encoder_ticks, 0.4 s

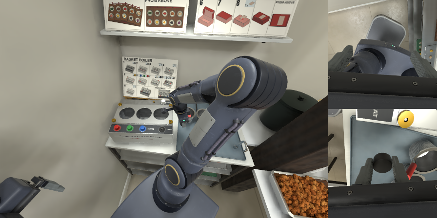R joints 11 -4 -25 128 -40 51 -64, 220 -432 192, -12 -17 -98, 81 -59 0, 35. L joints -42 -12 -4 113 -16 91 60, 250 157 383, 0 0 -100, 34 -94 0, 110. Torso joints 594. Base. Head -47 48. Camera 25 -58 767, 46 -49 -74, -73 -68 0
2176,1998,1761,3501,1590,2626,1315,35,1572,1916,2006,3337,1861,3081,2727,110,594,0,0,2048,1514,2595

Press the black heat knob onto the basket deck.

2071,2046,1888,3466,1639,2728,1491,1,1572,1916,2006,3337,1861,3081,2727,110,594,0,0,2048,1514,2595
